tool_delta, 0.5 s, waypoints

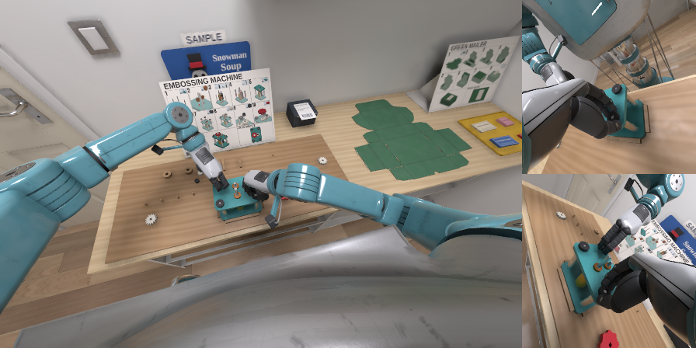R -16 491 234, -4 100 3, -74 -5 67, 18, tips 15 30 124, 24 63 125, 6 64 125. L -143 492 275, 5 100 -3, -74 5 67, 17, tips 16 -31 124, 24 -63 124, 5 -63 125. Base. Camera 623, 0 85 53, 100 0 0

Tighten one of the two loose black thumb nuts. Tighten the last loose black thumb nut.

R500500500500494615485t501516495i499494499m500493497 L500497499500507615485t499481494i499505498m501508497 B500500500
